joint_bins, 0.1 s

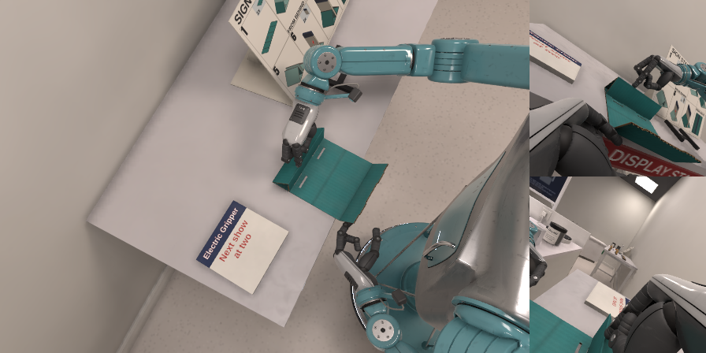R joints 52 16 -45 80 92 -70 -49, 474 27 68, -20 40 -90, 7 92 39, 0, tips 21 44 80, 17 47 124, 6 44 74. L joints -34 22 -14 123 103 -18 -15, 280 74 9, 17 -96 -21, -98 -18 7, 27, tips 15 -18 125, 15 -76 126, 6 -43 75. Torso joints 266. Base. Camera 293 322 973, 24 -24 -94, -84 -53 -8

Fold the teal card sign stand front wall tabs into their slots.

128 128 128 127 128 128 127 0 128 128 128 128 128 128 128 128 128 128 128 128 128 128 128 128 72 128 128 128 128 128 128 128 128 128 128 128 128 128
